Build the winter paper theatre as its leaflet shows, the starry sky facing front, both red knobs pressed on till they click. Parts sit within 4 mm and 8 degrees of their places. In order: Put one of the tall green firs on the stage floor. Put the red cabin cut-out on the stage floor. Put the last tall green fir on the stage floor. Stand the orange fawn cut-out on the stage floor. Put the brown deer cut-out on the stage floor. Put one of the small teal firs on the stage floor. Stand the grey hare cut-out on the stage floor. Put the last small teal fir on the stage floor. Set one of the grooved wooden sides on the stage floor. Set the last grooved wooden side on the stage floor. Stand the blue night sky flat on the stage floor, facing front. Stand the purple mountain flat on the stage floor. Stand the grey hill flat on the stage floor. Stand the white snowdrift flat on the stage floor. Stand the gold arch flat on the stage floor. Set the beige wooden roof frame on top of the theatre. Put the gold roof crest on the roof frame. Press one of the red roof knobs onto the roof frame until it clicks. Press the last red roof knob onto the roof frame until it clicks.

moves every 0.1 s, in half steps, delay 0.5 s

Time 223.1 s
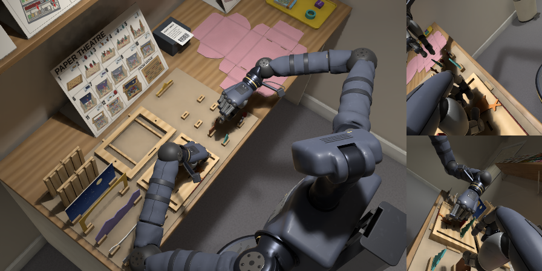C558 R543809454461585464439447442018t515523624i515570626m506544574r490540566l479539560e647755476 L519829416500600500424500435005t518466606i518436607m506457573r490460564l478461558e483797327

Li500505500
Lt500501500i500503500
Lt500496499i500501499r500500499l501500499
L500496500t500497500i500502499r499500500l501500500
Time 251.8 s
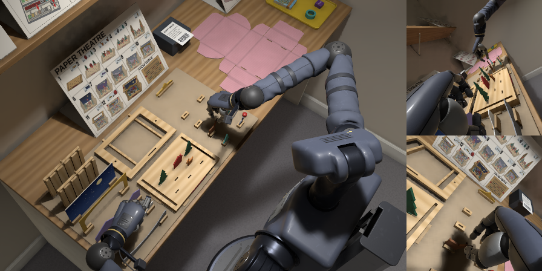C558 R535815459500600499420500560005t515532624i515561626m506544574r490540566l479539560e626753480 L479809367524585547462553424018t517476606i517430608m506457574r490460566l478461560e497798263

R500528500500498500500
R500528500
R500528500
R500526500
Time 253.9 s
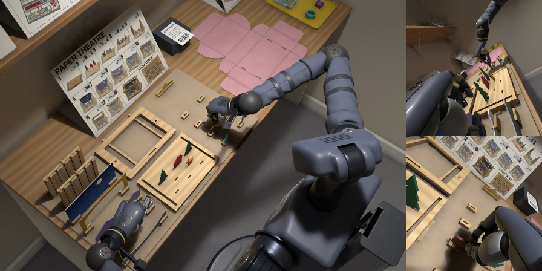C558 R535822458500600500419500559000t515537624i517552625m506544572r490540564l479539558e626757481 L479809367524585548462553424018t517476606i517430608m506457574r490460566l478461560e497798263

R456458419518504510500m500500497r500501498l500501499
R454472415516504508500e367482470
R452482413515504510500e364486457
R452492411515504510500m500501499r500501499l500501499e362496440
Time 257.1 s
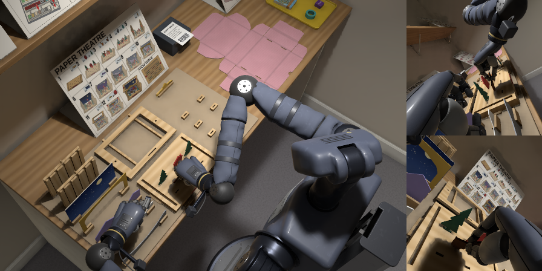C558 R505819404482593531430466563000t515538624i517552626m506545564r489542557l478541552e552755446 L479809367524585548462553424018t517476606i517430608m506457574r490460566l478461560e497798263

Re500502500
hold
R498500499498500499500
R497504503495500496500
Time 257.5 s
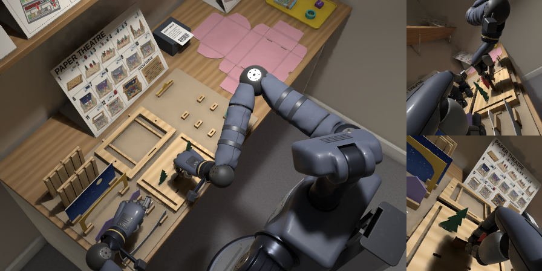C558 R504820407483598514428478566000t515538624i517552626m506545564r489542557l478541552e560756455 L479809367524585548462553424018t517476606i517430608m506457574r490460566l478461560e497797263

R496506507491500495500
R496508507489500494500
R495508509489500491500
R494508508489500491500
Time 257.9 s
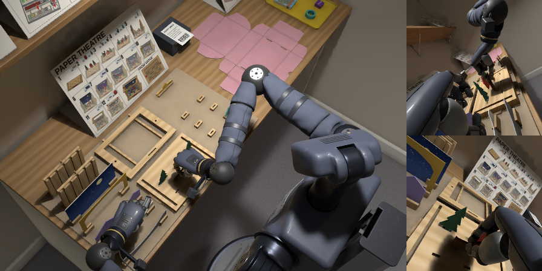C558 R504820407483598513428479566000t515538624i516552626m506545564r489542557l478541552e561757456 L479809367524585548462553424018t517476606i517430608m506457574r490460566l478461560e497798263

R495508506489500494500t502505499i501495498
R499504504t500502500i500498500
Rt500499500i500501500
Rt500498500i500502500
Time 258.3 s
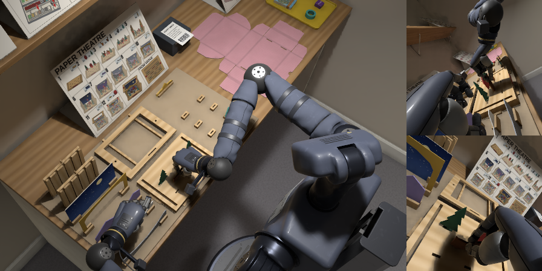C558 R504821408486599507427485567000t515538624i516552626m506545564r489542557l478541552e563758458 L479809367524585548462553424018t517476606i517430608m506457574r490460566l478461560e497798263

Rt500497500i500503500
Rt500496500i499504500
Ri499506500m500500502r500498503l500499502
Rt500499500m500497505r501498504l501497503
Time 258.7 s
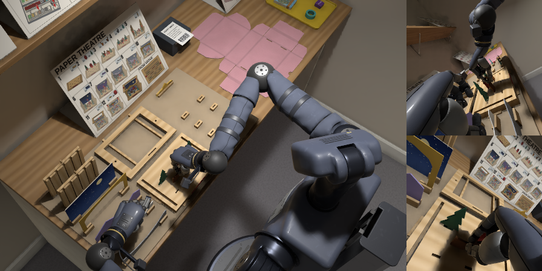C558 R503822409491600500427493568000t515538624i516553626m506545564r489542557l478541552e566759460 L479809367524585548462553424018t517476606i517430608m506457574r490460566l478461560e497798263

Rm500499504r501498504l501498504
Rr500498503l500500502
R500496500m500500502r500500502l500500502
R501480498m500500502r500500502l500500502
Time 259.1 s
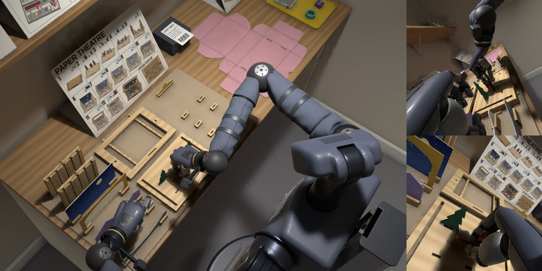C558 R503822409491600500427493568001t515534624i516556626m506545564r489542557l478541552e566759460 L479809367524585548462553424018t517476606i517430608m506457574r490460566l478461560e497798263

R504464501m500500502r500500502
R518456513500498497500m500500502r500500502l500500502e518468515 Le502500501
R535456529501496496500t500499500i500501500m500500502e538464529
R554466548500496497500m500500502r500501501e565474547
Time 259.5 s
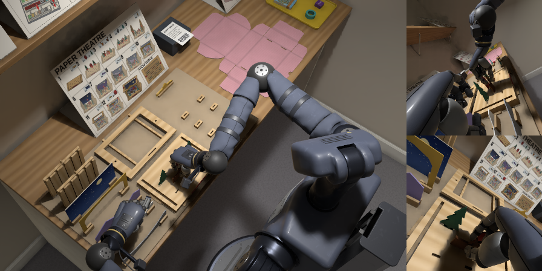C558 R503822409491600501427493568004t515533624i516560626m506544569r490539562l479539556e566759460 L479809367524585548462553424018t517476606i517430608m506457574r490460566l478461560e497798263

R570478563498496496500m500500502l501500501e589478556
R577486570499494494500m500500502
R577492570499494494500
R576498568501496496500
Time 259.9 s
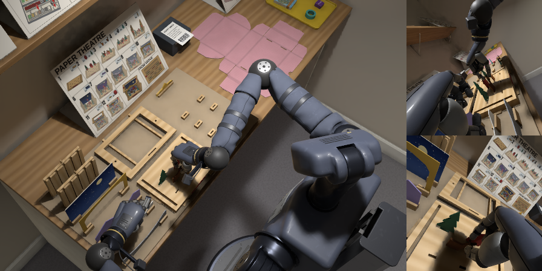C558 R505816410492600500426494567004t515533624i516561626m506543571r490539565l478539558e567755462 L478809367524585548462553424018t517476606i517430608m506457574r490460566l478461560e497798263

R576502568501496496500
R576512568499496494500e633502522
R574522564499496494500e629506511
R559534551500496497500e601516501
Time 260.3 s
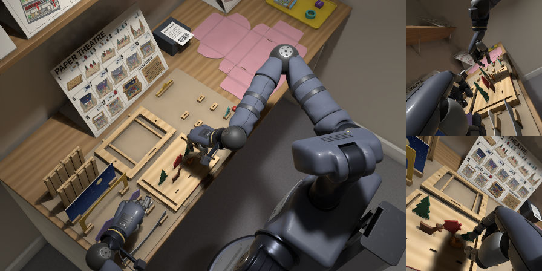C558 R519810423495600500424496564005t515532624i516562626m506543574r490540566l479539560e586750473 L479809367524585548462553424018t517476606i517430608m506457574r490460566l478461560e497797263

R540542536500496497500e568518497
R523532519
hold
hold
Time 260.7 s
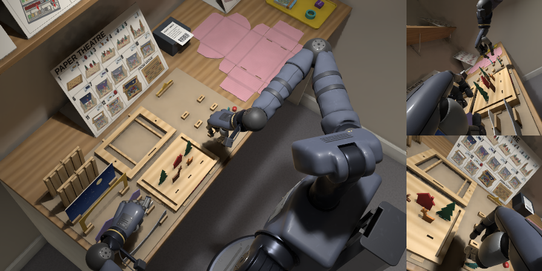C558 R536811438498600500421498562005t515532624i516562626m506543574r490540566l479539560e613750480 L479810367524585548462553424018t517476606i517430608m506457574r490460566l478461560e497798263

hold
R500514500
R497530500
R497536500501498498500
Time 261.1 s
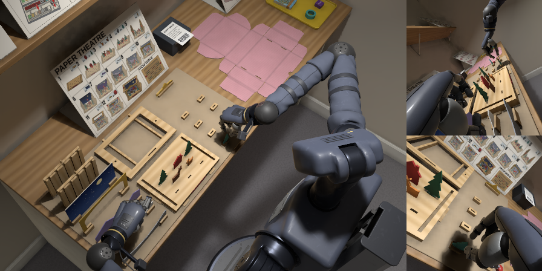C558 R546818447500600499420500560005t515532624i516562626m506543574r490540566l479539560e630754480 L479809367524585548462553424018t517476606i517430608m506457574r490460566l478461560e497798263

R500532500
R501518498500500500500
hold
R500500500
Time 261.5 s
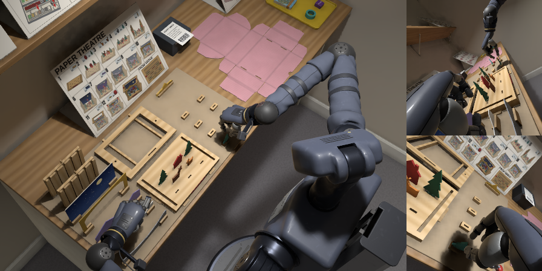C558 R546819447500600500420500560005t515532624i516562626m506543574r490540566l479539560e629754480 L479809367524585548462553424018t517476606i517430608m506457574r490460566l478461560e497798263

Rt500504500i500495500
Rt500505500i500494500
Rt500505500i501493500
Rt500505500i501493500
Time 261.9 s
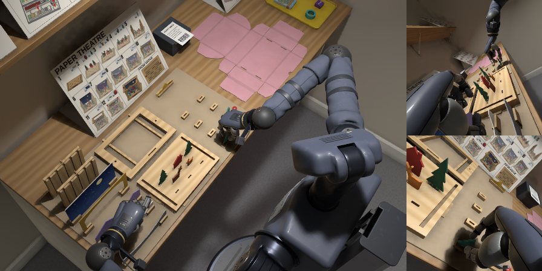C558 R545826447500600500419500559005t515532624i516562626m506543574r490540566l479539560e628757480 L479809367524585547462553424018t517476606i517430608m506457574r490460566l478461560e497798263

Rt500504500
Rt500501500
Rt501506498i501494498m500500499r500500499l500500499
Rt501509496i501493497m500500497r500500497l500500497
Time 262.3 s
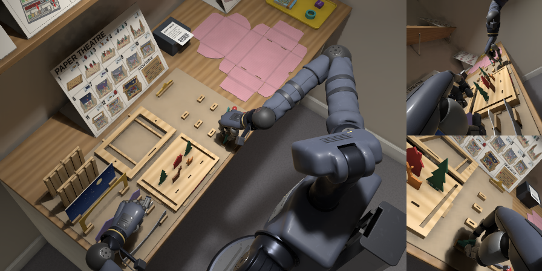C558 R545826447500600500419500559000t515536624i516557626m506543574r490540566l479539560e628757480 L479809367524585548462553424018t517476606i517430608m506457574r490460566l478461560e497798263

hold
R501494498t501508497i501495498m500500497r500500497l501500497
R501486498m500500497r500500497
R501480498m500500497l500500498
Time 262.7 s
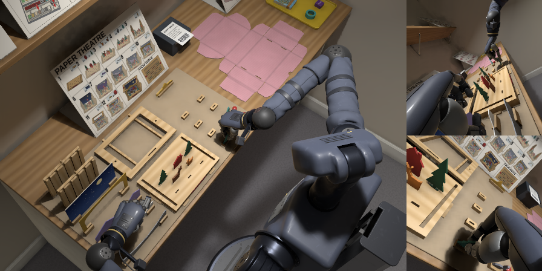C558 R545826447500600500419500559000t515537625i517553626m506543574r490540566l479539560e628757480 L479809367524585548462553424018t517476606i517430608m506457574r490460566l478461560e497798263

R500478497m500500497r500500497l500500498
R490474487
R478468474502500501500m500500497r499501498l500501498
R465470458507502504500e422486503
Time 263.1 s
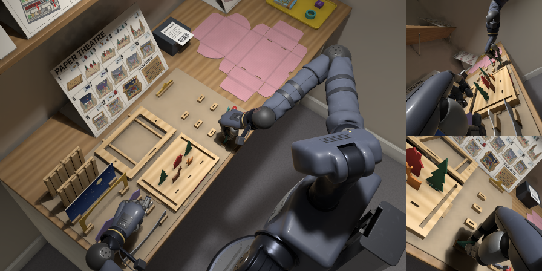C558 R545825447501600500419500559000t515537624i517551625m506543571r490540562l479539556e628757480 L478809367524585547462553424018t517476606i517430608m506457574r490460566l478461560e497798263

R456476443515504507500e389492499
R456484440522506511500m500501499r500501499l500501499e370502488
R461490444527506515500e366510474
R463494448530506517500e365514463
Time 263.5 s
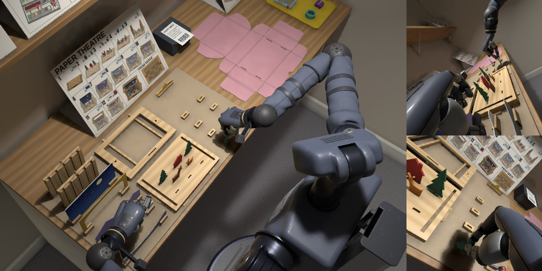C558 R544820445500600500419500559000t515536624i517551625m506543567r491540559l479539554e627755480 L479809367524585548462553424018t517476606i517430608m506457574r490460566l478461560e497798263

R465498448530508517500e367524447
R465506448530508517500e372520438
R467512452527506517500e370476415 Le500498500
R477524465523504514500e388448412
